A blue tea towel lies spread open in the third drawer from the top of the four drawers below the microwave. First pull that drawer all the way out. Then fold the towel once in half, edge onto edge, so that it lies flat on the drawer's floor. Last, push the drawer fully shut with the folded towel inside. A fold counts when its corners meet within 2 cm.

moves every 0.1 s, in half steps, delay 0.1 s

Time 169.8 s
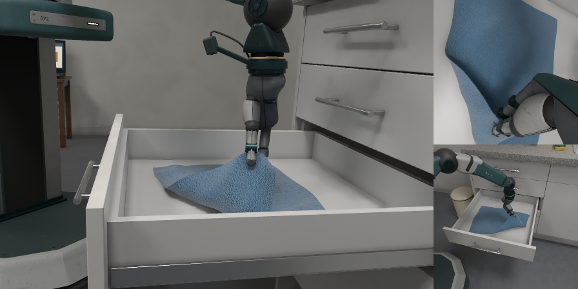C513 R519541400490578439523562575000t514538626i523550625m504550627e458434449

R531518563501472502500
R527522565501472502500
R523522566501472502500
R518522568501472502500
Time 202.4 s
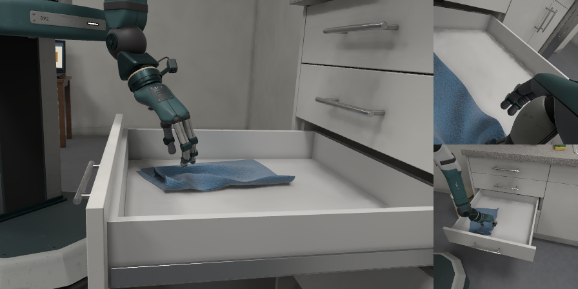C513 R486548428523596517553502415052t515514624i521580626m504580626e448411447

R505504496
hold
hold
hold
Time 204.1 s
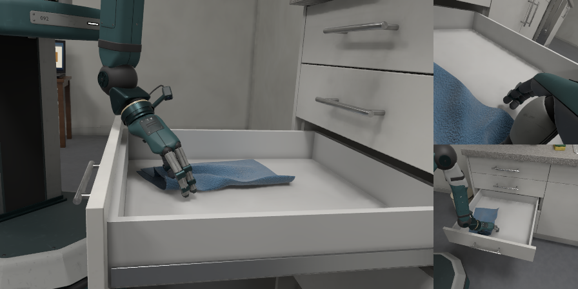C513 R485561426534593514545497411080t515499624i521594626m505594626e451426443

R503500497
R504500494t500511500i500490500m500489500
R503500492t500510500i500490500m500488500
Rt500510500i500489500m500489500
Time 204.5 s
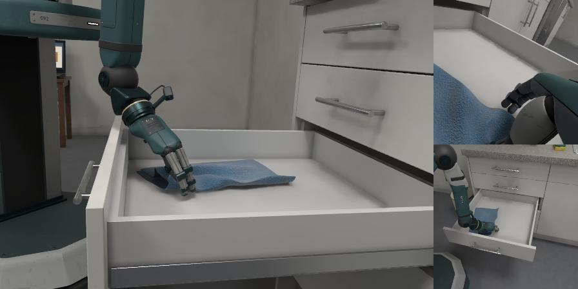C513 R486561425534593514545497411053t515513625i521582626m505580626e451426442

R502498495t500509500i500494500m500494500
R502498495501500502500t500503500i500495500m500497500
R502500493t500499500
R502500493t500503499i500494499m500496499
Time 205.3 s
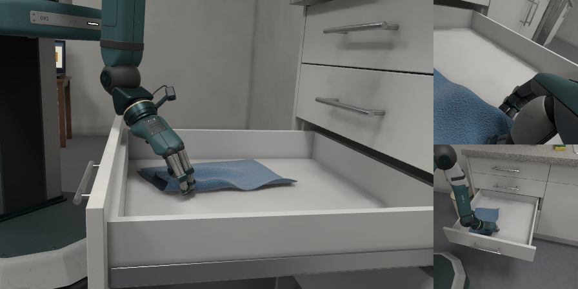C513 R487561423533593514545498411036t515521624i521572626m505572626e451425442

R502498493
R502498495
R502500495500500500500
hold
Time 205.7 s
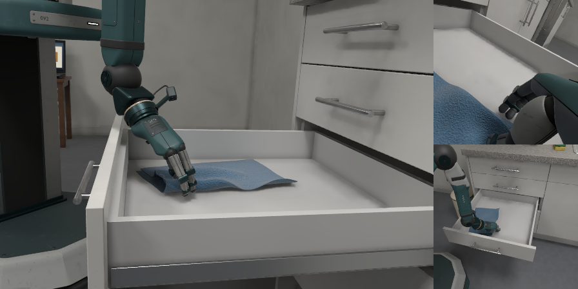C513 R487561422533593514544497410036t515521624i521572626m505572626e450425442

R501500497
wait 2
R499500498t500505500i500494500m499494500
R499500496
R500500494500502500500t500505500i500494500m500494500
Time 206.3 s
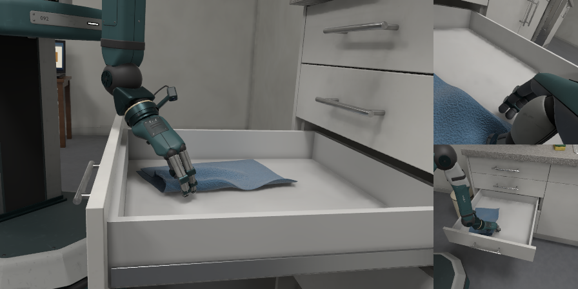C513 R487561421533593514544497410030t515524624i521569626m504569626e450425441

R500500494t500504500i500494500m500494500
R500500494t500504500i500494500m500494500
R500500494499502498500t500504500i500494500m500494500
R500500494t500504500i500493500m500494500
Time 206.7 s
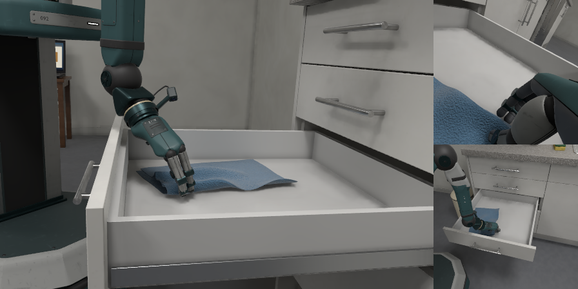C513 R487561420533593513544497410018t515529624i521562626m504562626e450426441

R500500494t500505500i500493500m500494500
R502500493500502500500t500505500i500493499m500494499
R502500493t500505500i500493499m500494499
R500500494t500505500i500494499m500494500
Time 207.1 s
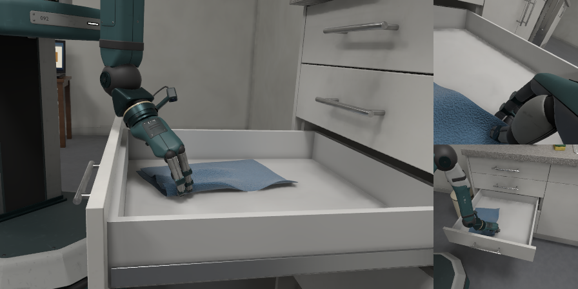C513 R488561419534593513542497409005t515534625i521554626m504554625e450426440

R500500494500502500500t500505500i500495499m500495500
R500500494499502498500t500506500i500495499m500494500
R500500494t500504499i500497499m500498499
R499500496t500510497i499494498m501496498
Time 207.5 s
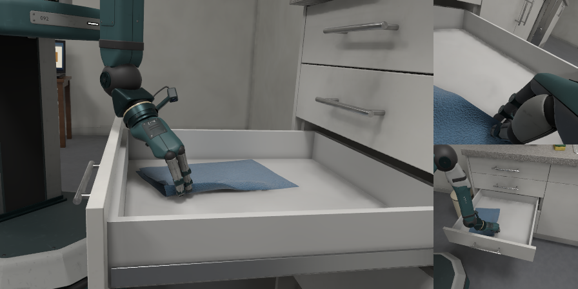C513 R488560418535593512541496409001t516535626i522552626m504550626e449426440

Rt500515495i499490496m501494497
Rt501519494i499490496m501493497
hold
hold
R501500497505498507500
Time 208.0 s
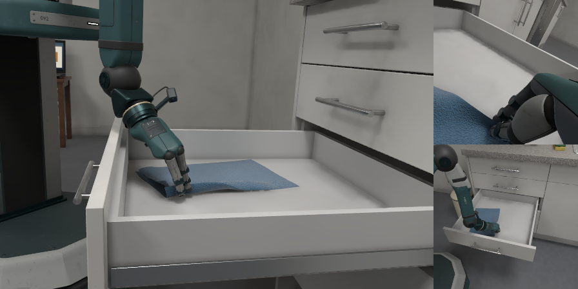C513 R488560417535593512541496409000t516534626i522549625m505549626e449426440

R503498497508498514500
R506496493512496519500
R508496493513494523500
R506496493514492525500
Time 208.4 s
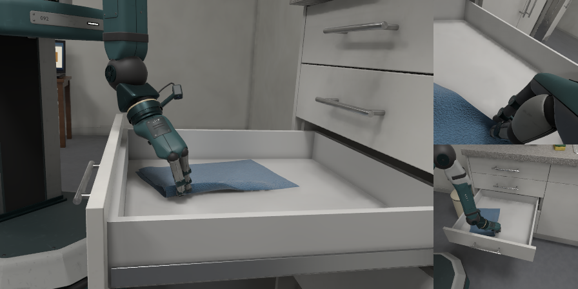C513 R488560417523595520543508410000t516534626i522549625m505550627e448422441

R506494493513492523500
R504494494512494521500
R504496494511496517500
R502498495506498510500
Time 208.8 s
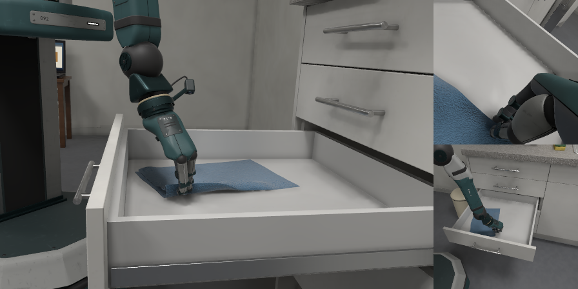C513 R488560416508595529545523414000t516534626i522549625m505550627e448420441

hold
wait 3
Rt501516495i499494498m500496497
R502500499t500505498i500506501m499507499
R503498497t499492499i500518501m499515500
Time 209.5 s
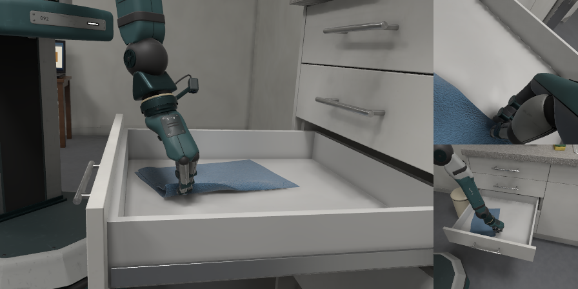C513 R489559415507595530545524414001t516535625i522550626m504551626e447420441

R503498492t499487499i499521501m500518500
R505498490t499486499i499518499m500514499
R505498492m500509499
R505498492t500497500
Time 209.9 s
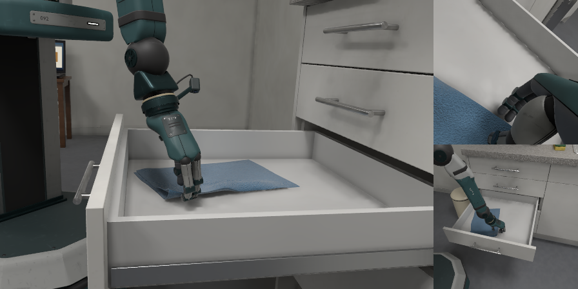C513 R490559414506595530545524414032t515523624i521571626m504569625e447420441

R503498490
R503498490
R505498492
R505498492
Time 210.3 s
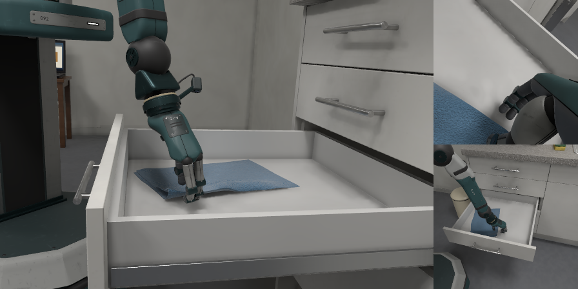C513 R490559412506595530545524414035t515521624i521572626m504571625e447420440

R503496492
R502482493
R499466496501498502500
R487452511500492504500
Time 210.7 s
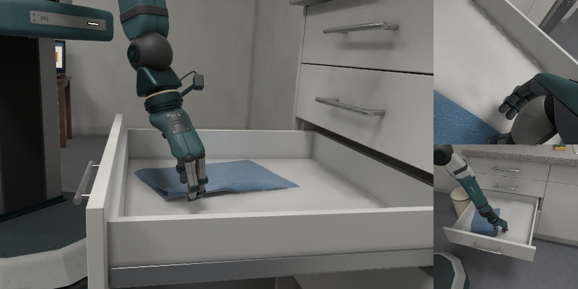C513 R491555411506595530545524414035t515522624i521572626m504572625e446417441

R477448530499484509500
R468456549499474513500
R463470559499468515500
R461478565499466515500
